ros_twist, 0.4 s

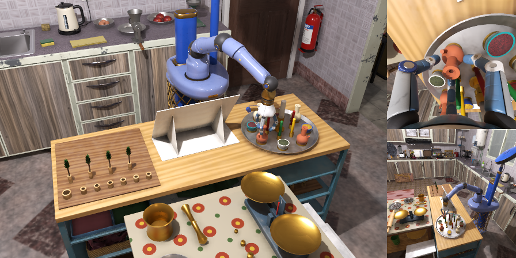R 654 141 87, 5 -4 -100, -70 71 -6, 52, tips 0 -34 147, 30 17 146, -29 16 146. Base. Camera 1938 -689 1176, -76 27 -59, 33 94 0

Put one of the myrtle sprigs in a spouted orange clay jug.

twist: {linear: {x: 0.001, y: 0.001, z: 0.063}, angular: {x: 0.00, y: 0.00, z: 0.00}}
gripper: {position: 0.052}
thumb: {thumb_x: 0.000, thumb_y: 0.000, thumb_z: 0.000}
index: {index_x: -0.003, index_y: -0.002, index_z: 0.001}
middle: {middle_x: 0.000, middle_y: 0.000, middle_z: 0.000}
cmd_vel: {linear: {x: 0.000, y: 0.000}, angular: {z: 0.000}}
